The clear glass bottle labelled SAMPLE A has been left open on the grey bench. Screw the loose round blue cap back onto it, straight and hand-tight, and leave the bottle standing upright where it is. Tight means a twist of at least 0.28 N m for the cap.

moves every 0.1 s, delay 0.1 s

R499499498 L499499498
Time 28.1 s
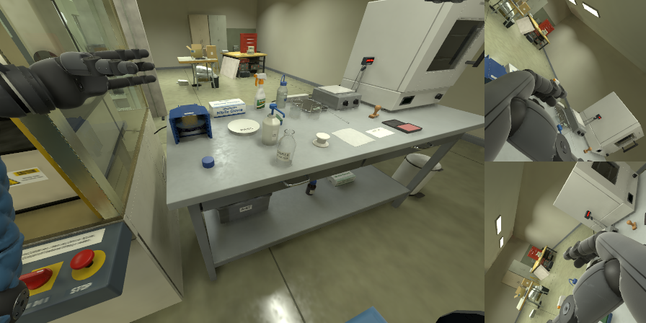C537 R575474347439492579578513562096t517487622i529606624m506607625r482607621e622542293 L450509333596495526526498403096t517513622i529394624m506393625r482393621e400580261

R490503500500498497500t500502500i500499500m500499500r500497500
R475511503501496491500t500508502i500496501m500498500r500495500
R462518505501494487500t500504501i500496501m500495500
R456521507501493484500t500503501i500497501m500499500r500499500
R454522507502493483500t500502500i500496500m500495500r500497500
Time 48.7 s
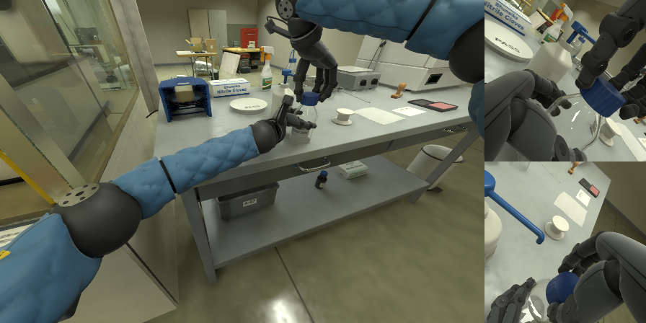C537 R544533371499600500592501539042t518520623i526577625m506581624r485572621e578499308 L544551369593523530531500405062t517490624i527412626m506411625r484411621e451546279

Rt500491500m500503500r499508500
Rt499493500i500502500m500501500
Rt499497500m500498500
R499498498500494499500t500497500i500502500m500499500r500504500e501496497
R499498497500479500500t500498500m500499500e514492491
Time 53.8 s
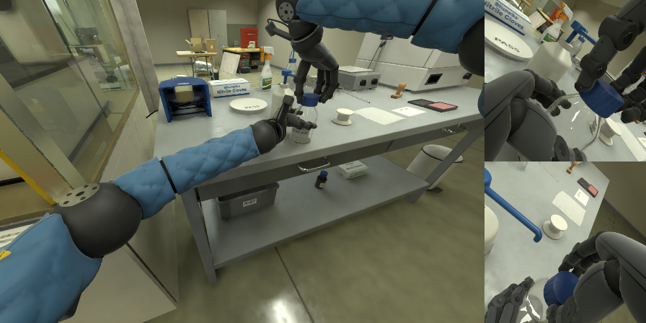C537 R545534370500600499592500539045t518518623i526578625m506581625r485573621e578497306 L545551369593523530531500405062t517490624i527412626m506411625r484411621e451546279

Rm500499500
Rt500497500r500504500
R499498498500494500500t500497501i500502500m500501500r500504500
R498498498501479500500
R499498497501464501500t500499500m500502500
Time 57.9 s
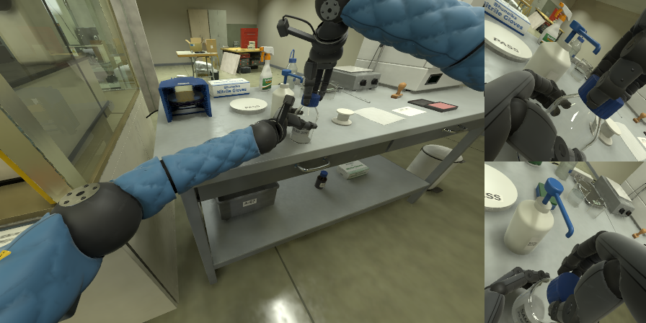C537 R544534370499600500549500587036t516523623i526573624m506578625r486568621e595509306 L545551369593523530531501405062t516490624i527412626m506411625r484411621e451546279

R500499499500531500500e469475500 Lt503468494i501510500r500507500
R500499499500526500500t508532490i499485497e471480500 Li501510500r500507500
R500499499499522500500 Li501510500r500507500
R500499499499518500500t511532490e478494503 Lt504468494i501510500r500507500
R500499499499513500500 Li501510500r500507500
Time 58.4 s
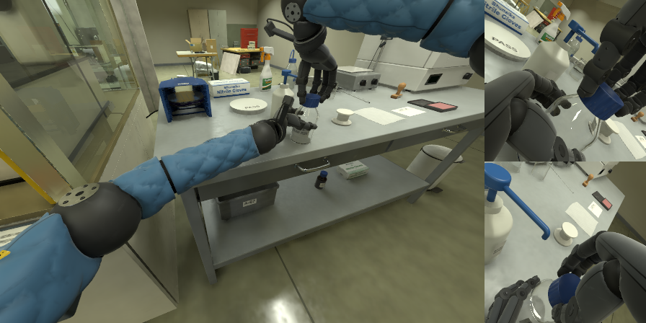C537 R544534371500600500587500549036t511522623i526571624m506578625r485569621e581498306 L545551368593523529529501404062t515490624i527412626m506411625r484411621e451546279

Rt512531490i499489497m500486497e489497501 Li501510500r500507500
R499499497t509528491i499491498 Lt505467494i501510500r500507500
Rt508527491i499492498m500487497 Li501509500r500507500
Rt506526492 Li501509500r500507500
Rt503515497i500496499m500493499r500497499 Li501509500r500507500
Rt500501500i500499500m500499500r500499500 Li501509500r500507500
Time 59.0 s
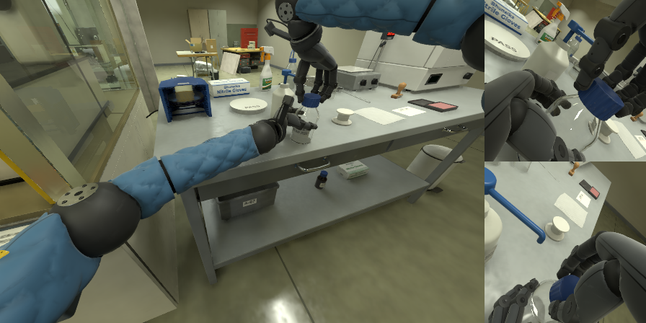C537 R544534371500600500592500540033t517524623i525568624m506577625r485570621e577496306 L545551368593523529529501404062t515490624i527412626m506411625r484411621e450546279

Rt500499500i500501500m500501500r500501500 Lt506467494i501509501r500507500
Rt500499500i500502500m500501500r500502500 Li501509501m499513498r500507500
Rt500499500i500502500m500502500r500503500 Li501510500m499513498r499506500
Rt500498500i500502500m500502500r500503500 Li500510500m499513498r499506500
Rt500491499i501508500m500507499r499509500 Li501510500m499512498r499506500
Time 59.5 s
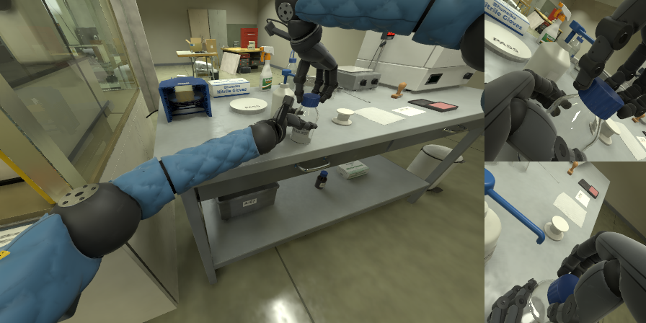C537 R544534371500600500592500539039t517520624i526572624m506580625r485572621e577496306 L545551368593523530530501405062t517490624i527412626m506411625r484412621e450546279

Rt500490499i501509500m500505499 Li501510500m499512498r499506500
Rt500493500i501509500m500502500 Li501510500m499512498r499506500
Rt500499500i500503500m500498500 Lt501468493i500511500m499513498r499506500
R499499498500496501500t500499500i500502500m500499500r500503500 Li500511500r499506500
R499499497500487500500m500499500 Li500511500r500506500
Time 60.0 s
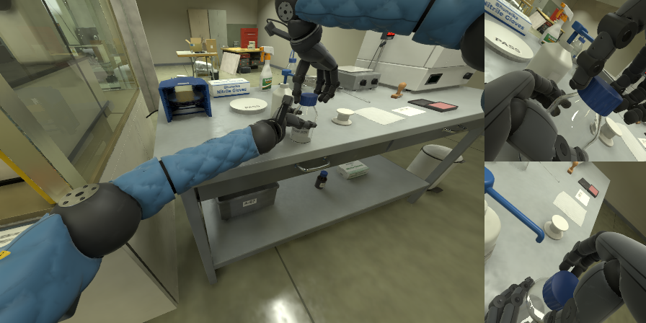C537 R544534370500600500592500539056t517511623i527582624m506584625r484581621e577496306 L544551369593523530531500405062t519490624i527411626m506411625r484412621e451546279

R500498496500480500500t500502500i500499500r500499500 Li501511500r500506500
R500498497501478500500t500507500i500497500m500499500 Lt500468494i501511500r500506500
R499498497501482500500t500503500i500498500m500498500 Li501511500r500506500
R499499498500491500500t500506500i499494500m500493500r501494500 Li501511500r500506500
Rt500509500i499489500m500488500r501489500 Lt500468494i501511501r500506500
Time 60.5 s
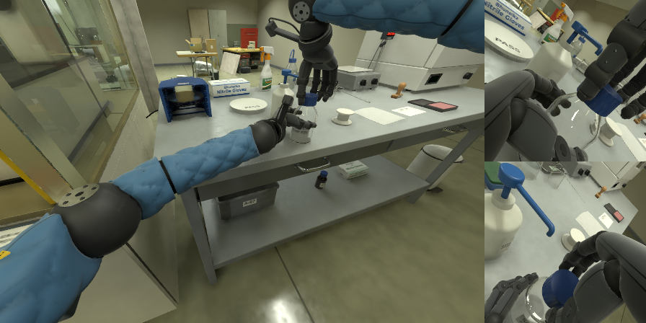C537 R544534370500600500575500566050t517515623i527581624m506583625r484581621e586497303 L544551369593523530531500405062t519490624i527411626m506411625r484412621e450546279

R499498499m500488500r501490500 Li501511501r500506500
R499498498t500508499i500496499m500500499r500498500 Li501511501r500506500
Rt502521495i499491498m500499498 Li501511500r500506500
Rt503531491i499485496m500495497 Li501511500r500506500
Rt503528492m500492498 Li501511500r500506500
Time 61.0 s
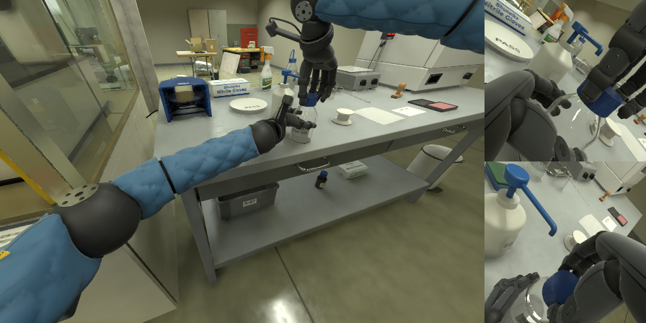C537 R544534370500600500574500567040t517520623i526576625m506577624r485573621e586497303 L544551369593522530531500405062t518490624i527411626m506411625r484412621e450546279

R499498499500503500500t503529491i498480495m500488497r500497500 Li501511500r500506500
R500498499500510500500i498479495 Li501511500r500506500
R500498499500516500500t503527492i498481496e482496505 Li501511500r500506500
R499498500500517500500t505526493m500489498 Li501511500r500506500
R499498500500515500500t508529491i498481496m500488497 Li501510500r500506500
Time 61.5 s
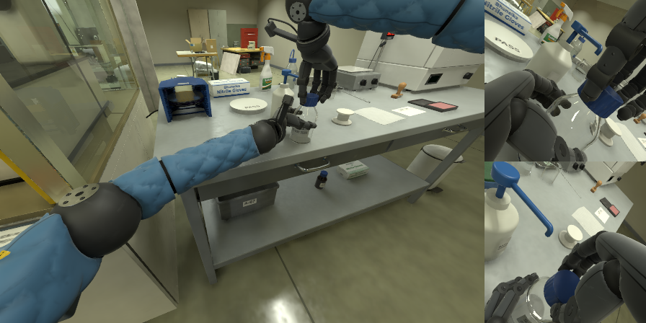C537 R544535370500600499582501557038t513522623i526575624m506577624r485571621e583496304 L544551369593523530531500405062t517490624i527412626m506411625r484412621e451546279

R500498500500513500500t511530491 Li501510500r500506500
R500498499500510500500t513530491 Li501510500r500506500
Rt515530491 Li501511500r500506500
Li501511500r500506500
Li501511500r500506500
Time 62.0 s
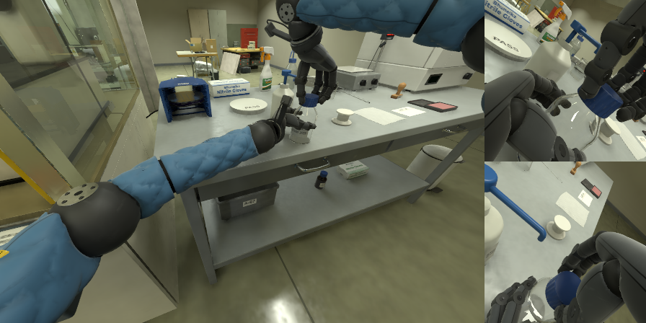C537 R544535371499600500591501541037t509522622i526574624m506578625r485570621e578496306 L544551369593523529529500404062t516490624i527411626m506411625r484411621e450546279

Rt517531491 Li501511500r500506500
Rt517527492i498484496m499489497 Li501511500r500506500
Rt518525494i498486497 Li501511500r500506500
Rt510514498i499492499m500494499 Li501511500r500506500
Rt499502500i500499500m500499500 Li501511500r500506500
Rt498500499i500501500m500501500r500501500 Lt502472495i501509500m499513498r500506500
Rt499499499i500502500m500502500r500502500 Lt502474496i501507500m499512498r499505500
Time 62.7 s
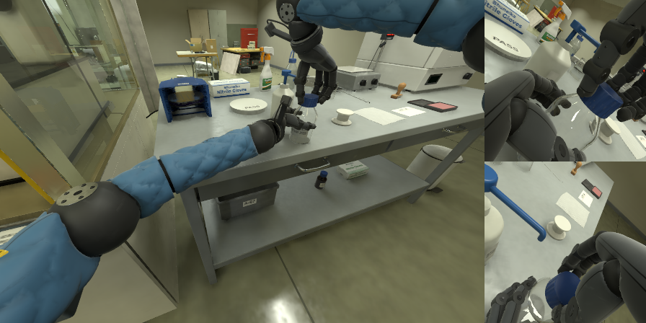C537 R544535371499600500591501541040t511520623i526574625m506578625r485570621e578496306 L544551369593523529529500404062t516490624i527411626m506411625r484411621e450546279

R500498498500502499500t500501500m500501500 Lt501486499i501504500m500507499r500503500
Rt501500500i500501500m500501500r500502500 Lt500499500i500501500m500501500r500501500
Rt502493500i501507500m500506500r499509500 Lt499500500i500499500m500499500r500499500
Rt505491500i501508500m500505500 Lt499500500i500498500m500498500r500498500
Rt506494501i500504500m500502500 Lr500498500
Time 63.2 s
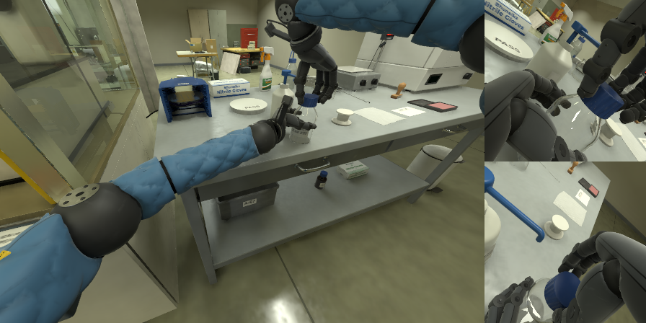C537 R544535371500600500592500539046t510517623i526578625m506581625r485575621e577496306 L544552369593523530531500405065t517492624i527411626m506410625r484411621e451546279

Rt505499501i500499500m500498500 Lt500499500i500497499m500502500r500502500
Ri500497500m500497500 Lt501500500i500500499m500503500
Rt501502500 Li500502499
Li500499500m500500499r500501500
Lt500495500i500501500m500501500
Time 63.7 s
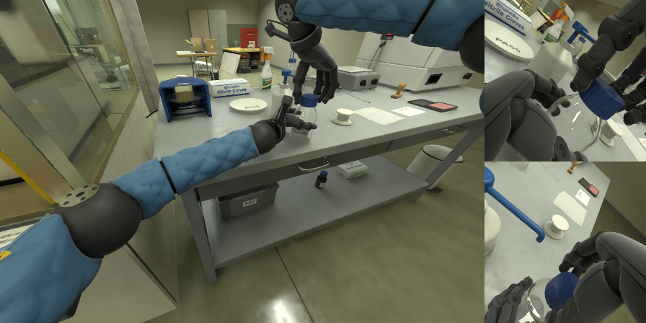C537 R544535371500600500592500539052t516512624i527581625m506581625r484581621e577496306 L544552369593523530531500405067t517494624i527410625m506410625r484411621e451546279

R499492498t500498500i500503500m500502500r500503500 Lt500497500
R499478498502498500500 Lt500501500i500501500m500500501
R500468496504495500500t500495500i500505500m500504500r500505500 Lt500502500i500499500m500499500r500499500
R502467492508491499500 Lt500503500i500498500m500498500r500498500
R504470488512487499500t501496500i500503500m500504500r500503500e521488483 Lt500501500i500499500m500499500r500499500
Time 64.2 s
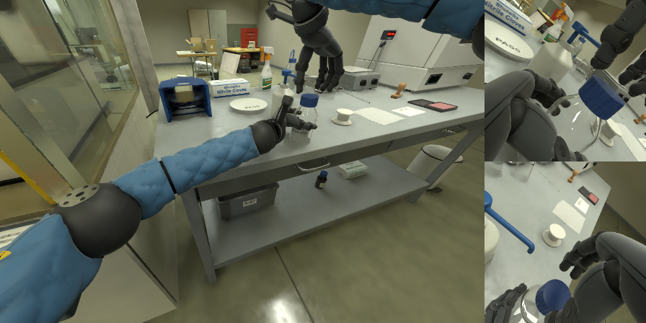C537 R544525370500600504590498544058t516510623i527585625m506584625r484585621e577494304 L544552369593523530531500405068t517494624i528410625m506409625r484410621e451546279

R506471485513486499500t501496500i500503500m500504500r500503500 Lt500505500i500497500m500497500r500497500
R507473482512486498500t500497500 L498498498t500506500i500495500m500495500r500495500
R507474481512486498500t500498500 L497498498t500509500i501493500m500493500r499493500
R508475481512486499500i500501500 L494494497t500504500i500497500m500497500r500497500
R508476481511487499500e528512491 L491487495t500506500i500495500m500495500r500495500
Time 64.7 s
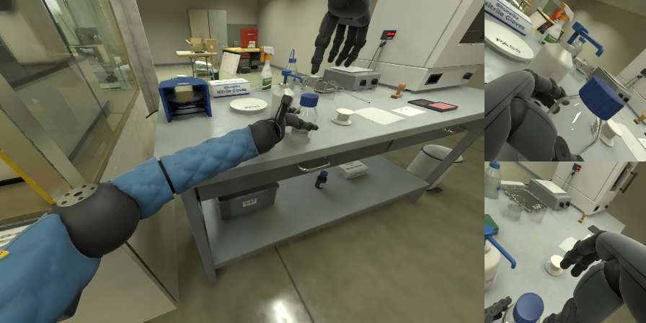C537 R548510363499596528575483564067t517505624i527588625m506588625r484588621e593490293 L544551369593523530531500405084t517503624i528402625m506403625r483404621e450546279

R506481485509490499500e520515498 L486478493t500505500m500496500r500495500
R503490492 L480470491t500505499i500496499m500495499r499494500
L476463489i500498500
R498498499500500500500 L475458487m500498500e472467498
L477457486e474459495
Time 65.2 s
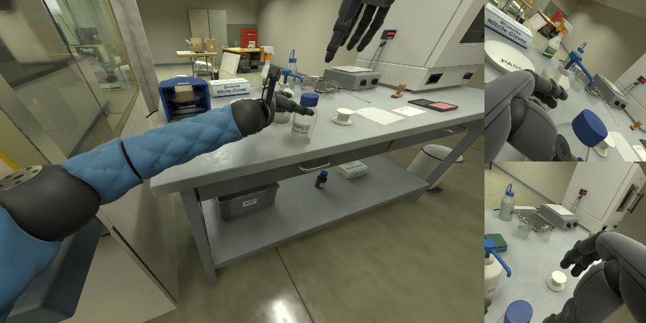C537 R550504358496593537567475570067t517505624i527588625m506588625r484588621e602494290 L534536365593522531531500405095t517509623i529397624m506397624r482397621e439539279

R500499498 L479459486e478463493
L482464487
L485469488
L489478491
L494489495
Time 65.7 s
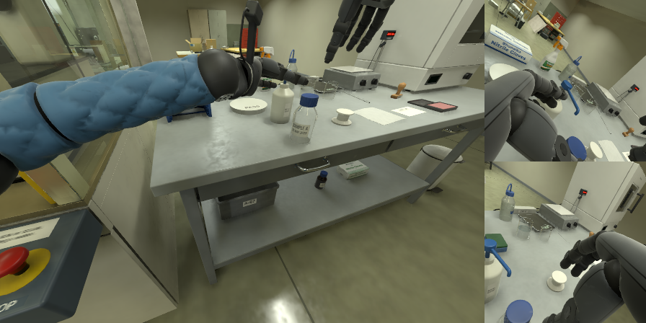C537 R550504358496593537567475570067t517505624i527588625m506588625r484588621e602494290 L524517359592523531531500405096t517509623i529397625m506396625r482397621e427522276

L499497498
hold
hold
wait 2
L499499499
hold
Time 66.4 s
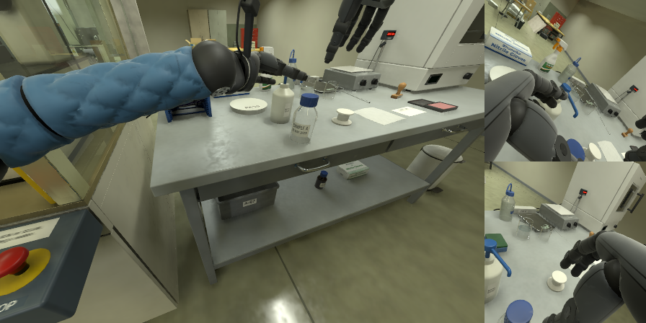C537 R550504358496593537567475570067t517505624i527588625m506588625r484588621e602494290 L524516358593523530531500405096t517509623i529397625m506396625r482397621e425520275

hold
hold
hold
hold
hold
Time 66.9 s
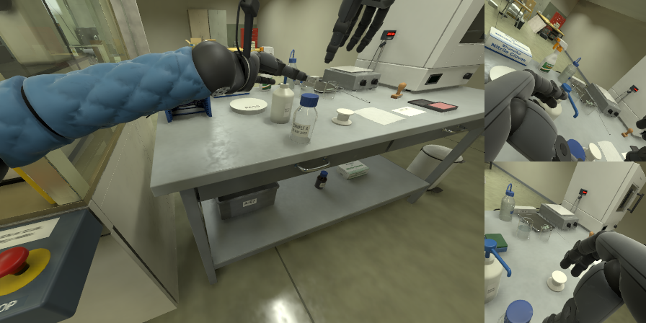C537 R550504358496593537567475570067t517505624i527588625m506588625r484588621e602494290 L524516359593523530531500405096t517509623i529397625m506396625r482397621e425520275

hold
hold
hold
hold
hold
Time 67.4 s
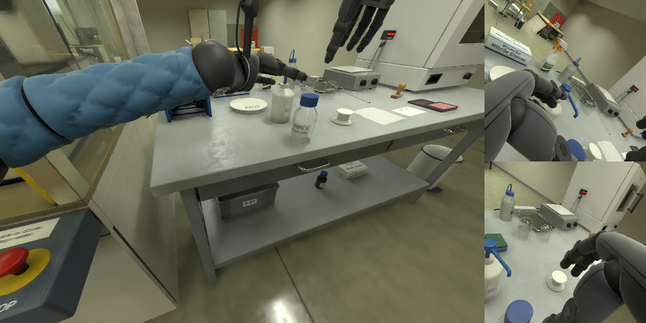C537 R550504358496593537567475570067t517505624i527588625m506588625r484588621e602494290 L524516359593523530531500405096t517509623i529397625m506396625r482397621e425520275

done
